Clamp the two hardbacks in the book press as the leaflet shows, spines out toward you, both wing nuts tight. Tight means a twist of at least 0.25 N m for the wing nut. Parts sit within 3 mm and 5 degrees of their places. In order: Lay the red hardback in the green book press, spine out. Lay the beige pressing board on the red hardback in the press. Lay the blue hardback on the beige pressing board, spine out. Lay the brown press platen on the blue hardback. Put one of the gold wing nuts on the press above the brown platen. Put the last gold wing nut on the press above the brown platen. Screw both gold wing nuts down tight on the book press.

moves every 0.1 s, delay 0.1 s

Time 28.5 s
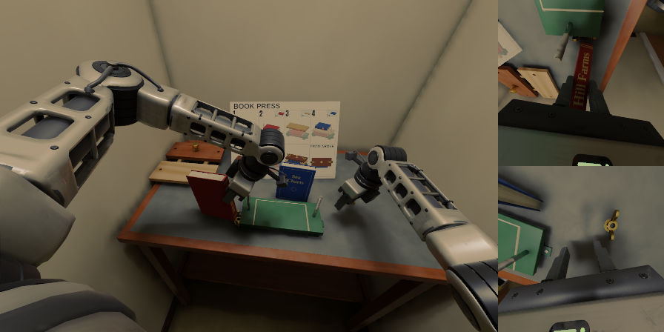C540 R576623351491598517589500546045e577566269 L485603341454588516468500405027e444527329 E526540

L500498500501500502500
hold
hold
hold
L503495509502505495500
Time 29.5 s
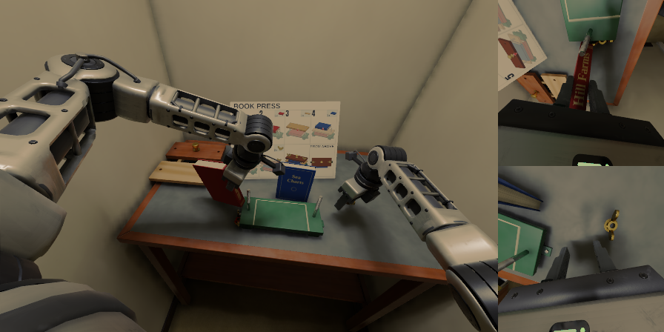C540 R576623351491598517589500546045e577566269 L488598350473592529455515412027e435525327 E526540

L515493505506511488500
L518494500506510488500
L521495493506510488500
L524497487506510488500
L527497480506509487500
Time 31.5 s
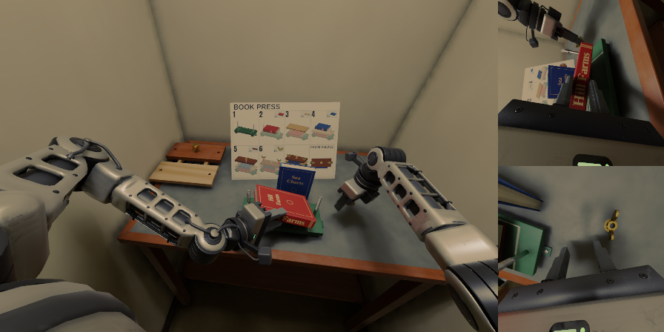C540 R576624351491598517589500546045e577567269 L522608327577533554475595479027e419557317 E526540

L497511497510505487500
L496510497509504488500
L498506497506503492500
L499502498
L500500500502500499500
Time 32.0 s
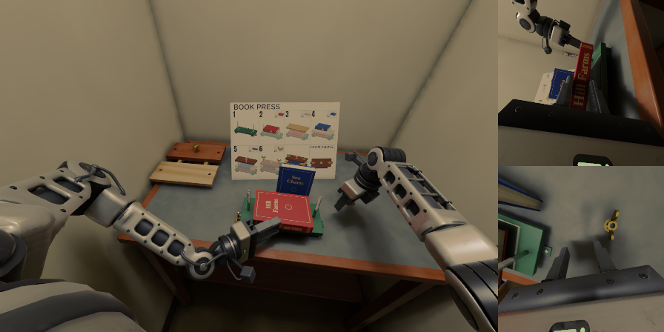C540 R576624351491598517589500546045e577567269 L520615326586507551495600495027e418566312 E526540

L500499500502500499500
hold
hold
L500506502502500499500
L501513504e510507501
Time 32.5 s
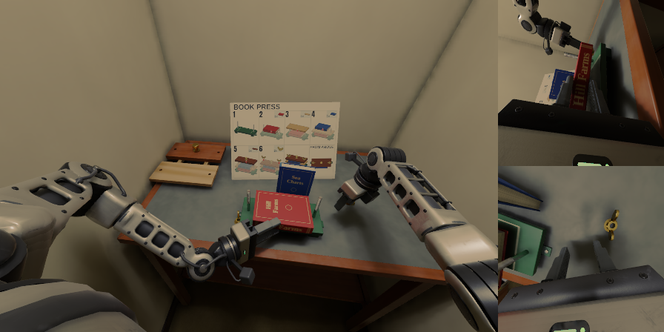C540 R576624351491598517589500546045e577567269 L520615326586506551495600496027e419567312 E526540

L501513503502500499500
L501508502
L500504500
L500501500501500499500
hold
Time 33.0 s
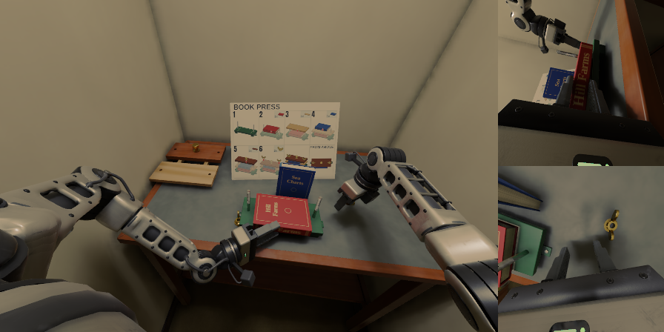C540 R576624351491598517589500546045e577567269 L520621327586504551496600498027e422569312 E526540

hold
hold
L500499500501500499528
hold
hold
hold
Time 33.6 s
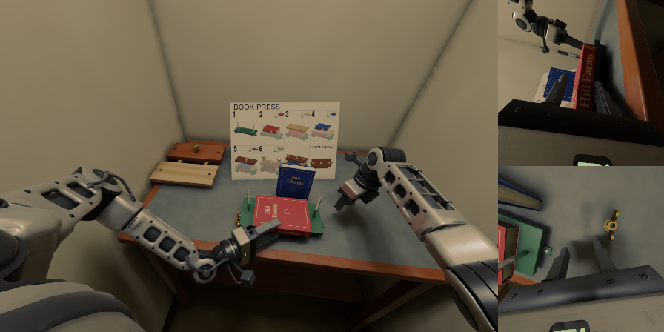C540 R576624351491598517589500546045e577567269 L521621327586503551498600499055e422570312 E526540

L496501493
L490501481
L488499475499500501500
L493495479496500503504
L503489491493500506500
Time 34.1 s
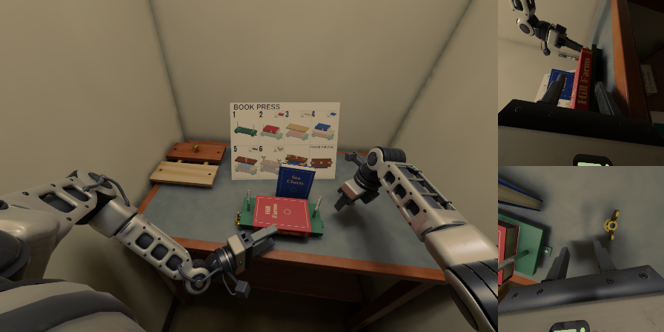C540 R576624351491598517589500546045e577567269 L517621320586504551497600498055e419570310 E526540

L513483504489500509500e497481510
L519478511487500511500e502475516
L521476512486500512500
L521476511485500512505
L519477511486500512500
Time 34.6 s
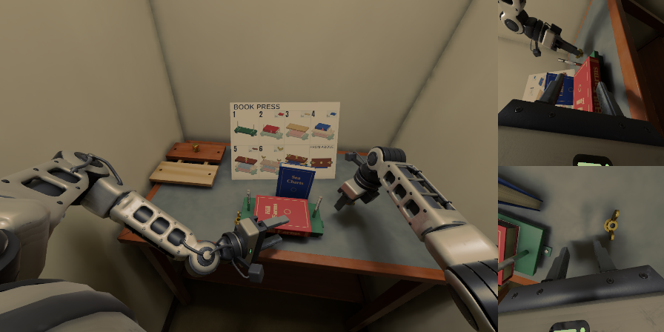C540 R576624351491598517589500546045e577567269 L524611322583528548480596478059e418560316 E526540

L517478511487499512500
L513480512488498511500
L509482513490496510505
L505484514492494509500e519466510
L501485514495493509500
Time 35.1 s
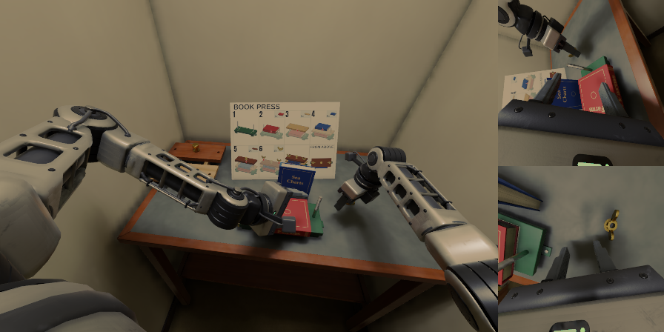C540 R576624351491598517589500546045e577567269 L532599329573555541463582456069e427542325 E526540

L496487515498492508500
L492489516500491507500
L488490517502490507500
L484492518505489506500
L480495518507487505500
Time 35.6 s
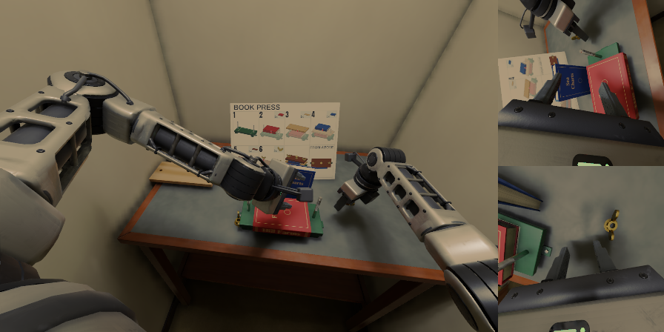C540 R576624351491598517589500546045e577567269 L529592337557566549459575447069e433530327 E526540

L477496519509486505500
L474496519511486505500e503499500
L473497519511485504500e503501500
Re501500500 L472498519511485504500e501503500
L472499518511486504500e500504501
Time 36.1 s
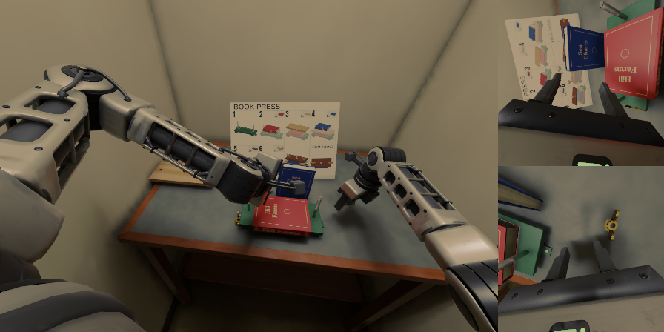C540 R576623351491598517589500546045e577567269 L516588347536559572466580451069e433528327 E526540

L471501517510487503500e498506500
L470506516510488502500e495510500
L469508517510489500500e493510497
L469511516509490499500
L468514515508491499500e484519494
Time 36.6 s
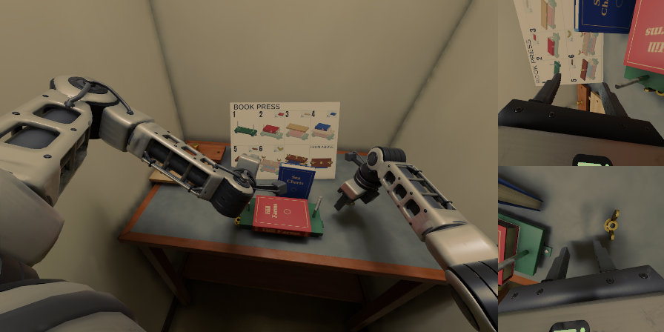C540 R576624351491598517589500546045e577567269 L500591356514545588473587460069e431533327 E526540

L467518514508493498500e479523491
L466521514508494496500e477522489
L465524513507495495500e477521487
L465527513507496494500e479519487
L464530513507498494500e480520485
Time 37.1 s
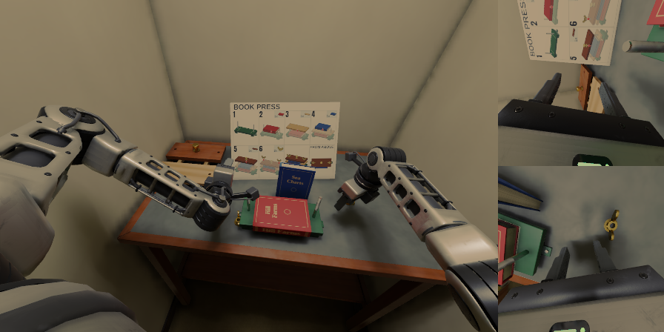C540 R576624351491598517589500546045e577566269 L481601364504531595483594470069e420544321 E526540

L463533512507499493500e483519485
L464533511506499492500e490516489
L467532510505499493500
L474524508504499495500
L485514505502500497500
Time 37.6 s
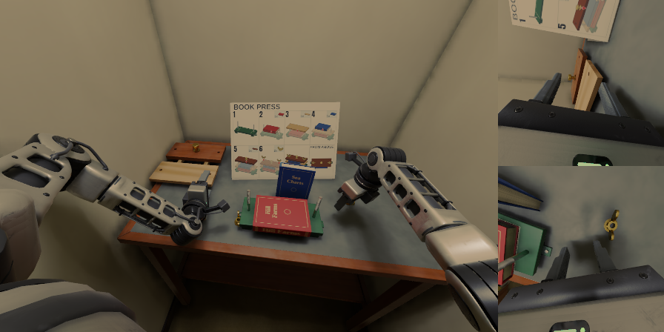C540 R576624351491598517589500546045e577566269 L462619371504518598496598482069e413554315 E526540

L494506502
hold
hold
hold
L500501512
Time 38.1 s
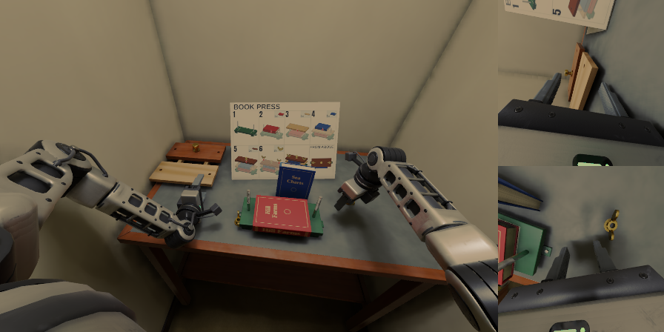C540 R576624351491598517589500546045e577566269 L458623372505516599499599484069e413556314 E526540

L501502523
L502502526
L502502522500500499500
L501501516
L501501510
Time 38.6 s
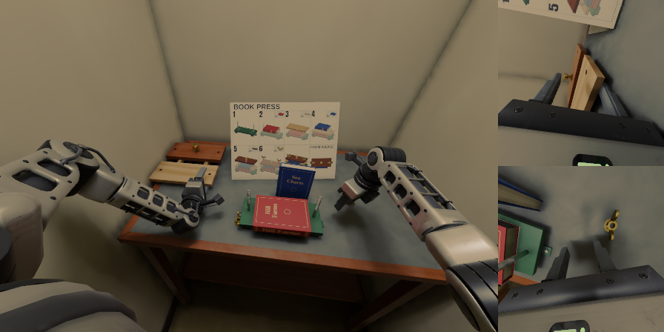C540 R576624351491598517589500546045e577566269 L458624383505516599500599484069e415556316 E526540

L501500505
hold
hold
L500500500500500500460
L500500500500500500460
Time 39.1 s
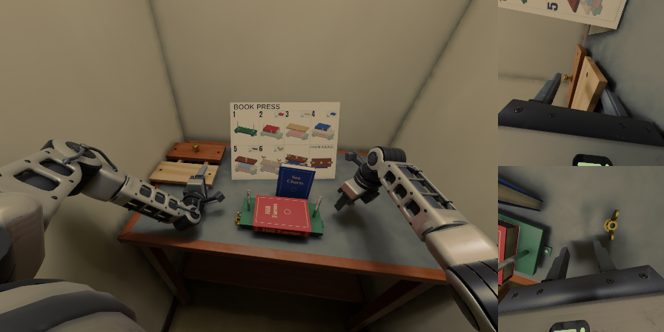C540 R576624351491598517589500546045e577567269 L458624385505516599500599484069e416556316 E526540

L500500500500500500460
L499500500500500500470
hold
hold
L501498500501500501500
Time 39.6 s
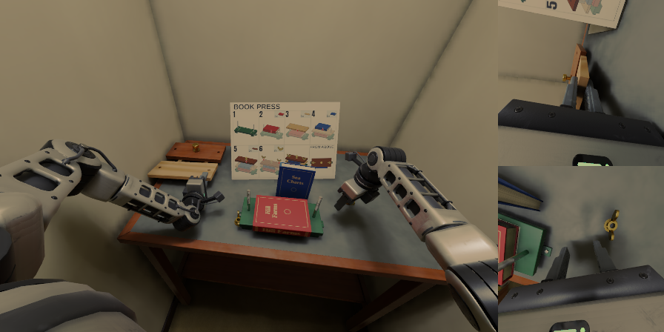C540 R576624351491598517589500546045e577566269 L458624385505516599500599484014e416556316 E526540

L501493497
L500489494
L499490495
L499494498
L500497499
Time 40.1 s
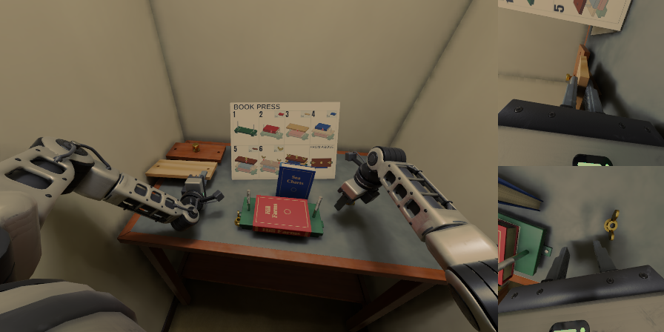C540 R576624351491598517589500546045e577566269 L458621383505516599500599484014e414555315 E526540

hold
hold
hold
L514502499505497503500
L528501495510496504500
L532490481510501504500
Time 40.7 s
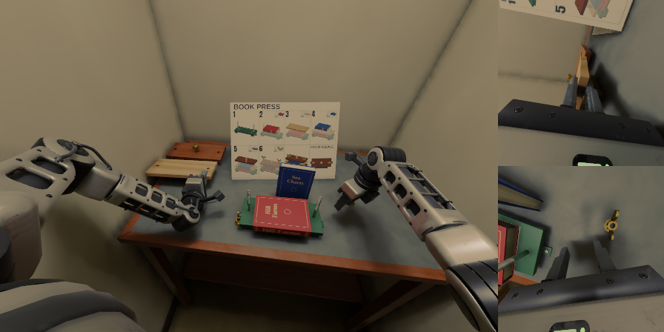C540 R577624351491598517589500546045e577566269 L460621383503513599499599487014e416556316 E526540

L527477469509506504500e504500502
L523470462509508504500e497494501
L524468461509509503500e493497498
L525468460509510503500e491501495
L525468460509510503500e490504493
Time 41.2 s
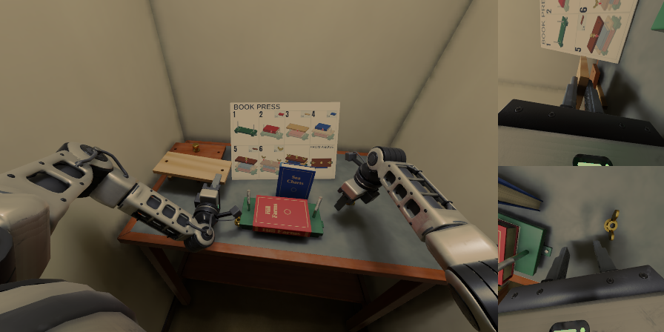C540 R576624351491598517589500546045e577566269 L475609367511497599492600504014e419559317 E526540

L526470462508508503500e496508494
L528473465507507503500e501511495
L531478468505506502500e509513498
L533482472504504501500e515518498
L537486476e520525496
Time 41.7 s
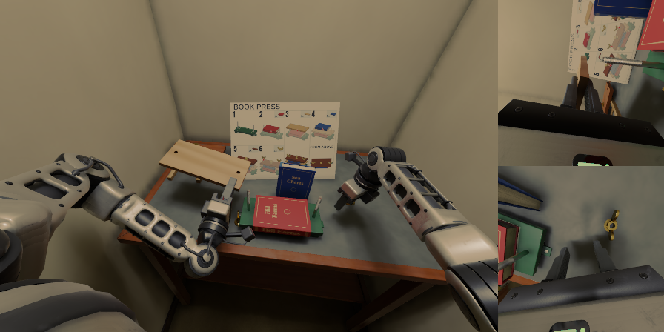C540 R576624351491598517589500546045e577566269 L490595347525486596489598517014e419564314 E526540

L539491479501501499500e524531492
L542495482499499499500e529535487
L544498486498498499500e534538481
L547502490496496498500e542536480
L549507493495494497500e550532479
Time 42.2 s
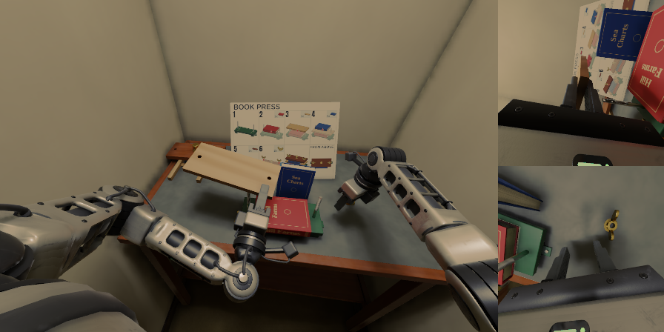C540 R576624351491598517589500546045e577566269 L513590336524486596491598516014e434581309 E526540

L550509494494493497500e555526477
L550509495494494497500e557516478
L548509495495494497500e555507481
L542510495495495497500e550502482
L530510497497497498500
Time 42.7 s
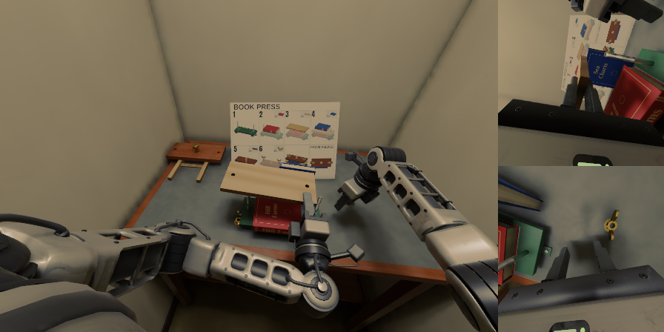C540 R576624351491598517589500546045e577566269 L539595334510496599497600504014e464593297 E526540

L518510498499498500500
L508507499
L504503500500500500500
hold
hold
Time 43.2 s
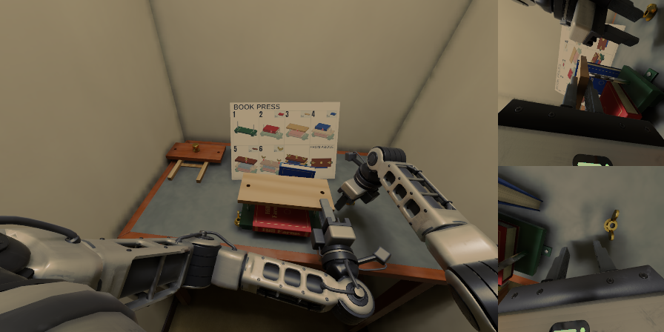C540 R576624351491598517589500546045e577566269 L549600333506500600500600500014e475593292 E526540

hold
L499501500501500502500
L499503500
L499505500
L500507500
L500505500
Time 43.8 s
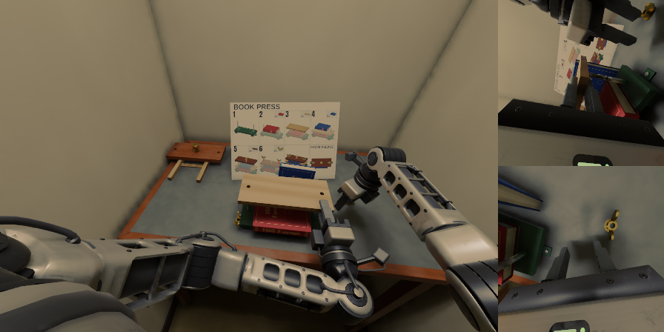C540 R576624351491598517589500546045e577567269 L549601333506500600499600500014e475593292 E526540

L500502500
hold
hold
hold
L500511500
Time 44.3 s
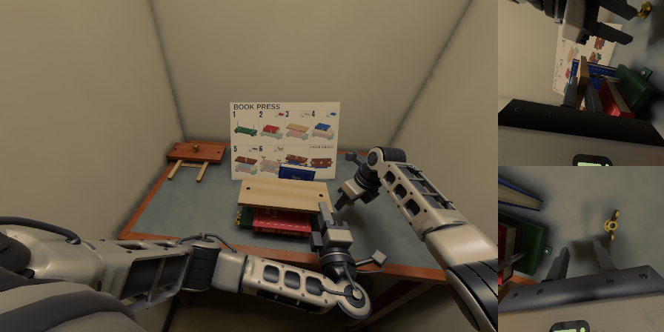C540 R576624351491598517589500546045e577567269 L549603333506500600499600500014e475594291 E526540

L500523500
L500527499
L500525499
L500519500
L500512500
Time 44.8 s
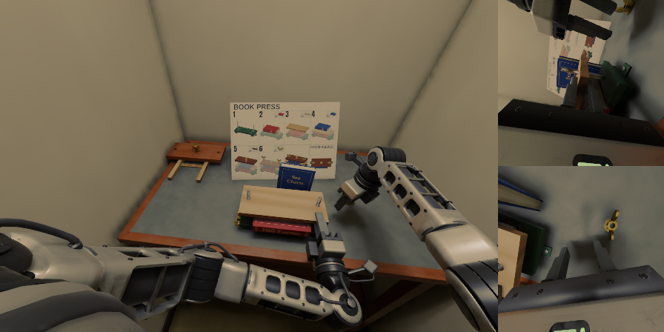C540 R576624351491598517589500546045e577567269 L549615333506500600499600500014e476595287 E526540

L500506500
L500502499
L500501500
L500500500
hold
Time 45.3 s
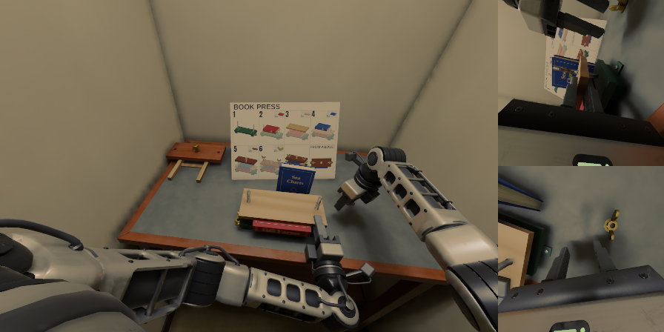C540 R576624351491598517589500546045e577566269 L549618333506500600499600500014e477596286 E526540

hold
hold
L500500500500500500516
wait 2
L500500500
L501500498
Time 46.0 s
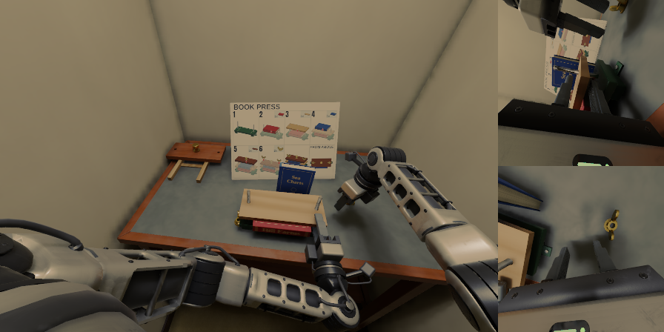C540 R576624351491598517589500546045e577567269 L549618333506500600499600500030e477596286 E526540

L507500488
L514500478499500500503
L513497477497501500500
L508493483494503500506
L500488492489505499500e486501511
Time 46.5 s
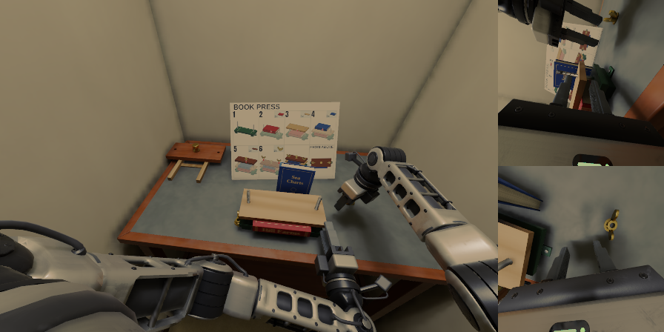C540 R576624351491598517589500546045e577566269 L554617325507503600499600497039e481596282 E526540

L493484499485506498507
L490482503483507498500
L490483506483507499506
L490483510483507499500
L489484515483506499500
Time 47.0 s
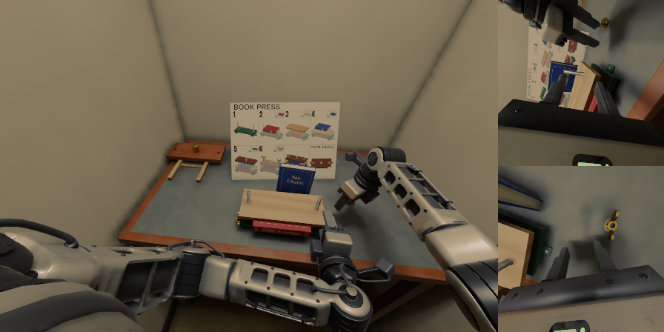C540 R576624351491598517589500546045e577567269 L550608325520532593500595468052e470597289 E526540

L487485522483505500500
L486486527483504501500
L485488533482504501500
L485489537482503501500
L484489539482503502500
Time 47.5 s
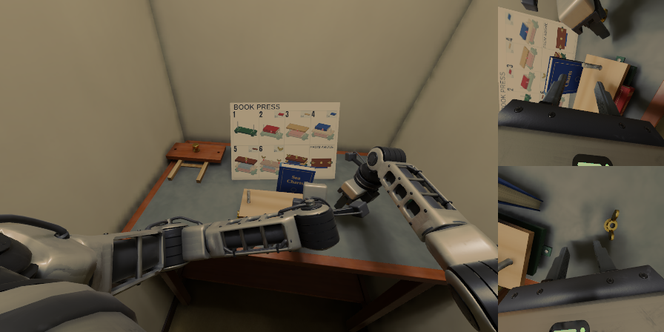C540 R576624351491598517589500546045e577567269 L542600340527560575495578438052e460593298 E526540

L484490539482503503500e493481524
L485491535482503502500e496480523
L486492531482503502500
L487493527482503503500
L487494523482502504500
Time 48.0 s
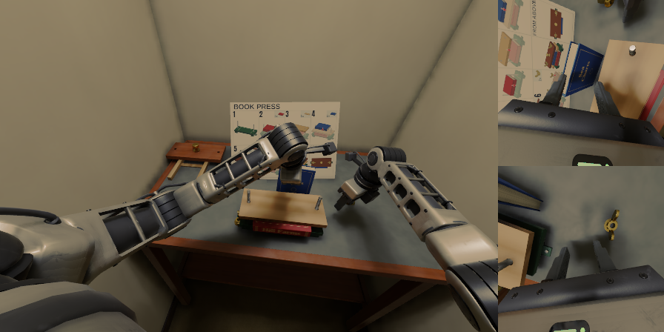C540 R576624351491598517589500546045e577567269 L533595359528583548488553416052e457583310 E526540

L489496518482502504500
L490497515482502504500
L490497511482502505500
L491498508483502505500
L493499506484502505500
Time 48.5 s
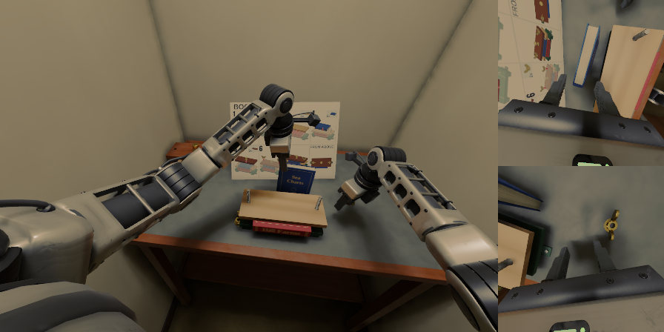C540 R576624351491598517589500546045e577566269 L527593368522596515481520404052e463571318 E526540

L493499505486502504500
L495498502491502503500
L497499501495501501500
hold
hold
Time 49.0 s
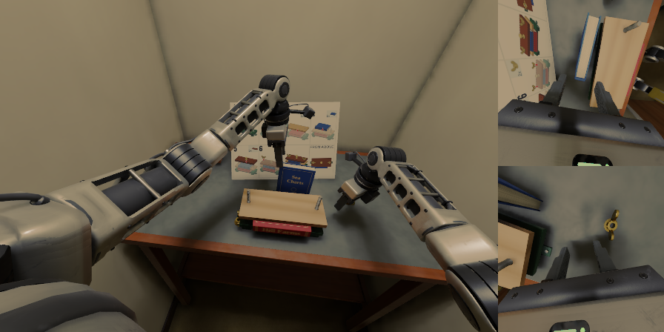C540 R576624351491598517589500546045e577567269 L525592369518598496478500402052e468562322 E526540

hold
L501512500
L501523500
L501523500
L501516500
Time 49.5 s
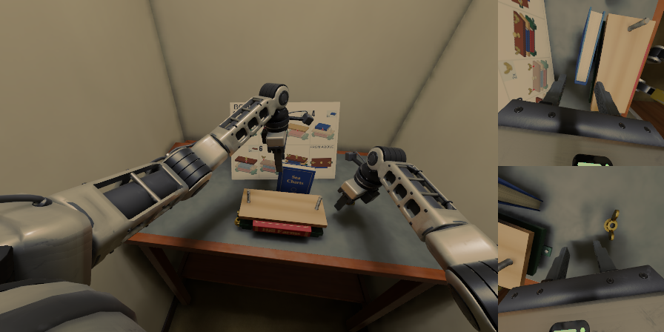C540 R576624351491598517589500546045e577566269 L525599369518598496478500402052e468564321 E526540

L501508499
hold
L500500500
L500500500500499501460
L500500500500499501460
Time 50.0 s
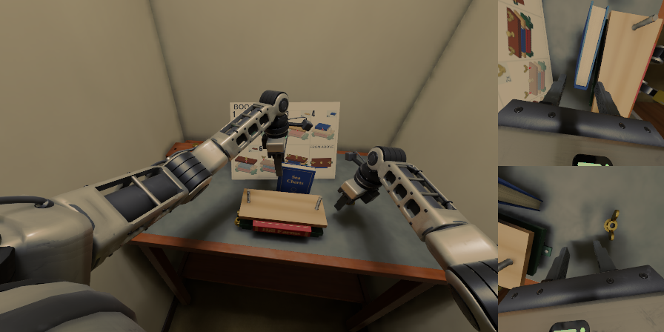C540 R576624351491598517589500546045e577566269 L525602369518598496478500402052e468566320 E526540

L500500500500500500460
L500500500500500500478
L500499500
L500494500
L499489500
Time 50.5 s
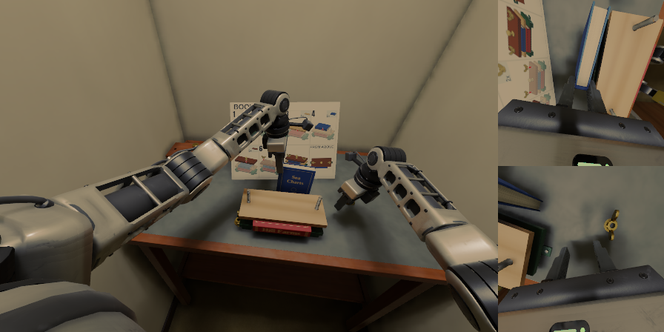C540 R576624351491598517589500546045e577566269 L525601369517599496479500402021e468566320 E526540

L500485501
L500486501
L501490500
L501495499
hold
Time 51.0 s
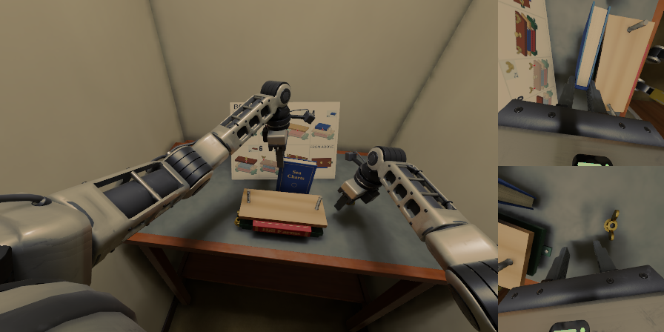C540 R576624351491598517589500546045e577566269 L525596369516599496479500402021e469563321 E526540

L500499500500500499500
hold
hold
L499496500495495495500
L498494500491490491500
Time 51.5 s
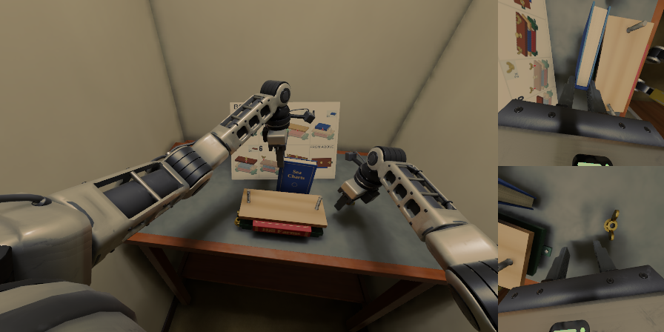C540 R576624351491598517589500546045e577566269 L525595369518598496480499402021e469563321 E526540

L498493500489488490500
L498493500489488490500
L498493500490488490500
L498493500490488490500
L498492500489488490500
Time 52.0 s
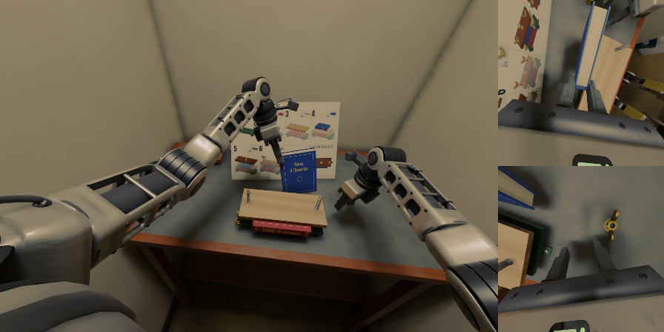C540 R576624351491598517589500546045e577566269 L524592369539591483501482402021e466565321 E526540

L498493501489488490500
L498493501489488490500
L497493500489488490500
L497493498489488490500
L496494496489489491500
